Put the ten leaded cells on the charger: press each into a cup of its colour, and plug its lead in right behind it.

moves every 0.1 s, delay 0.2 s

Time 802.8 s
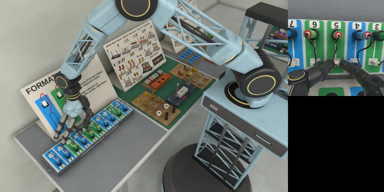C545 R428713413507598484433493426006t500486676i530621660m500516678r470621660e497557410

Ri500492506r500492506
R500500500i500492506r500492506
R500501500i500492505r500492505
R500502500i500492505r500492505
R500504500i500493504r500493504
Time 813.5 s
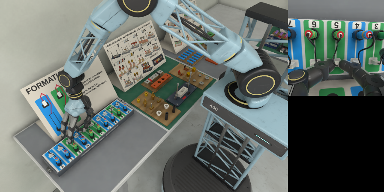C545 R428714414504598480433488427006t500486675i530595676m500515678r470594677e497556415

hold
hold
R500499500t500516493m500474488r500501499
R500500500t500510495i500508496m500481491r500508496
Rt500500499i500517491m500493497r500519490
Rt500494500i500528482m500503500r500521488
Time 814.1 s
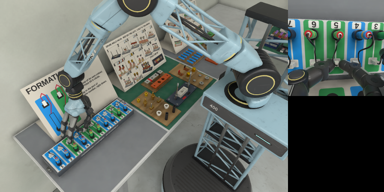C545 R428714413504598480433488427006t500486675i530596676m500515678r470596676e497556415

Rt500493500m500504500r500516489
Rt500494500i500511491m500504500r500510492
Rt500495501i500505495r500510492
Rt500496501m500501500
hold
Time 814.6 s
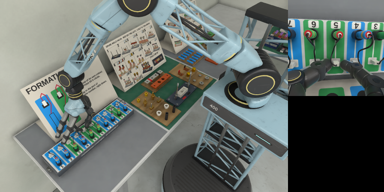C545 R428714413504598480433488427016t500479675i530622659m500519678r470620661e497556415

hold
R500499501501500500500t500497501
R499498501501500499500
R498496502502500499500
R497494503502500498500t500499500
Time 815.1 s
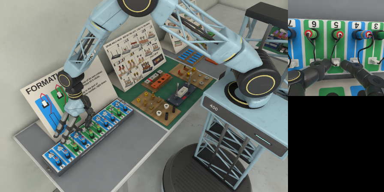C545 R428713413504598481433489427018t500477676i530624657m500519678r470624657e497556414

R495493502502499498500t500501500
R494494501t500502500
R492495500501500499500
R491495498
R490497494
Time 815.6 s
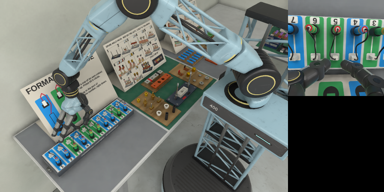C545 R425710415507598484433493426018t500478676i530624657m500519678r470624657e497556411

R490499492
R491501490
R492501489
R493502489
R494502491
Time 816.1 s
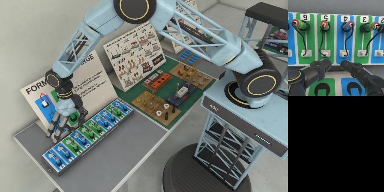C545 R420710410507598484433493426017t500478676i530624657m500519678r470624657e495559408

R498504492
R501505493e499503493
R502505494
R503504494
R504503495
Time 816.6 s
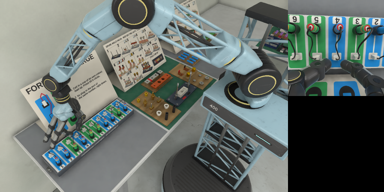C545 R419712406507598484433493426017t500479676i530624657m500519678r470624657e494561405

R504503496
hold
R501501499
hold
hold
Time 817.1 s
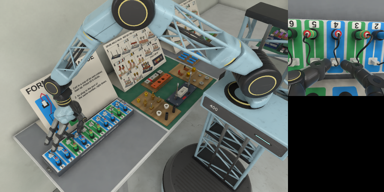C545 R420713404507598484433493426017t500479676i530624657m500519678r470624657e494561405

hold
Rt500504500m500497500
Rt500505500m500496500
R500501500t500506500m500496500
Rt500501500m500495500
Rm500495500
Rm500494500
